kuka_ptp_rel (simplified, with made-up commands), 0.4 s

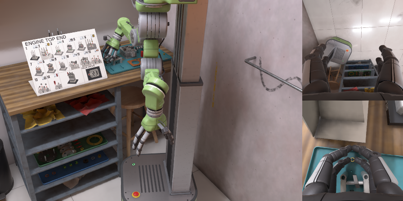R joints 75 -29 75 45 81 -126 30, 306 -466 846, 51 34 -79, 56 -83 0, 0, tips 18 -7 146, 18 5 146, -18 11 146, -18 -13 146. L joints 87 -58 88 80 124 143 -121, 95 468 924, 0 0 -100, 93 37 0, 126, tips 18 74 147, 18 -74 147, -18 -74 147, -18 74 147. Torso joints 735. Base. Camera 225 1472 1782, -10 -84 -54, -99 10 2

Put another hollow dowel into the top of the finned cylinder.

R: PTP_REL {A1 -1.72, A2 2.24, A3 0.25, A4 -1.06, A5 0.00, A6 1.10, A7 1.62}
R: GRIP(0.1)
